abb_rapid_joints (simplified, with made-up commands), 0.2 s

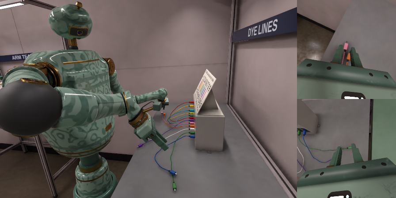R joints 94 46 -111 131 59 -78 108, 443 -138 206, 59 17 -79, 26 -97 -1, 30. L joints 2 30 20 90 30 -117 119, 306 633 61, -14 60 -79, 98 22 0, 24. Torso joints 436. Base. Camera 531 -637 528, -25 93 -28, 97 23 -8
T_ROB_R: MoveAbsJ [93.6,45.5,-111.2,130.7,59.0,-78.0,108.1], v10, fine, tool0;
T_ROB_R: g_MoveTo 30.0;
T_ROB_L: MoveAbsJ [2.3,30.3,20.3,90.5,29.7,-116.5,119.2], v10, fine, tool0;
T_ROB_L: g_MoveTo 24.0;
Set_torso [435.7];
Set_base [0.0,0.0,0.0];

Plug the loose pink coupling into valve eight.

T_ROB_R: MoveAbsJ [93.4,45.5,-111.3,130.6,58.9,-78.0,108.0], v10, fine, tool0;
T_ROB_L: MoveAbsJ [1.2,32.1,17.2,85.5,28.4,-109.5,119.8], v150, fine, tool0;
Set_torso [436.5];
Set_base [0.0,-0.1,0.0];
